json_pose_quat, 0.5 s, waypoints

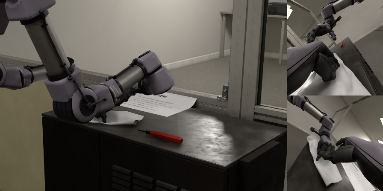R 526 -110 85, 16 50 -85, 27 81 53, 60, tips 61 39 117, 27 115 118, 5 113 126, -15 97 122, -37 91 108. L 513 -42 13, 10 -54 -84, -15 82 -55, 0, tips 21 -44 80, 20 -40 121, 5 -43 74, -11 -40 66, -27 -38 60. Base. Camera -658 -1145 515, 76 60 -25, 63 -78 1
{"right": {"position": [0.526, -0.110, 0.085], "rotation": [0.043, 0.152, 0.949, 0.271], "gripper": 0.060, "thumb": [0.061, 0.039, 0.117], "index": [0.027, 0.115, 0.118], "middle": [0.005, 0.113, 0.126], "ring": [-0.015, 0.097, 0.122], "little": [-0.037, 0.091, 0.108]}, "left": {"position": [0.513, -0.042, 0.013], "rotation": [0.025, -0.085, 0.955, -0.284], "gripper": 0.000, "thumb": [0.021, -0.044, 0.080], "index": [0.020, -0.040, 0.121], "middle": [0.005, -0.043, 0.074], "ring": [-0.011, -0.040, 0.066], "little": [-0.027, -0.038, 0.060]}, "base": [0.000, 0.000, 0.000]}

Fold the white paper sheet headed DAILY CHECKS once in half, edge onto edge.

{"right": {"gripper": 0.024, "thumb": [0.057, 0.097, 0.079], "index": [0.028, 0.127, 0.111], "middle": [0.005, 0.137, 0.114], "ring": [-0.019, 0.137, 0.104], "little": [-0.043, 0.119, 0.089]}, "left": {"position": [0.512, -0.041, 0.011], "rotation": [0.025, -0.085, 0.955, -0.283], "thumb": [0.022, -0.045, 0.080], "index": [0.020, -0.037, 0.119]}}
